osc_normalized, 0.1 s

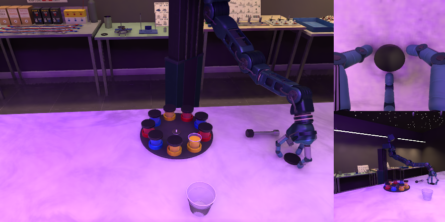R 676 -228 16, 0 0 -100, -84 54 0, 70, tips 0 -43 153, 38 22 152, -38 22 153. Base. Camera 855 -1058 671, -62 57 -54, 68 73 0

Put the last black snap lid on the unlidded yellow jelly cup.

[0.000, 0.000, 0.000, 0.000, 0.000, 0.000, 0.14, 0.000, 0.036, 0.000, -0.024, -0.009, 0.000, 0.022, -0.021, -0.001, 0.000, 0.000, 0.000]
